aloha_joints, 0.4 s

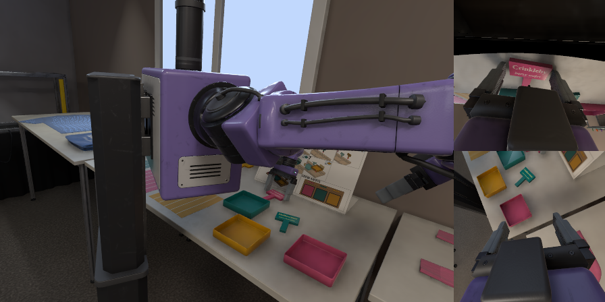R joints 129 70 45 98 -12 -89 -60, 470 -279 246, -11 63 -77, 99 17 0, 94. L joints 95 28 50 77 -34 -79 70, 493 182 16, -33 -9 -94, 27 -96 0, 94. Torso joints 782. Base. Camera -112 -601 473, 40 87 -29, 92 -40 8
[1.653, 0.496, 0.867, 1.336, -0.598, -1.374, 1.230, 1.00, 2.249, 1.217, 0.782, 1.719, -0.210, -1.546, -1.054, 1.00, 0.782, 0.000, 0.000, 0.000]

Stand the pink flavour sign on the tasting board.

[1.653, 0.495, 0.867, 1.336, -0.598, -1.374, 1.231, 0.73, 2.249, 1.216, 0.782, 1.718, -0.210, -1.546, -1.054, 1.00, 0.782, 0.000, 0.000, 0.000]
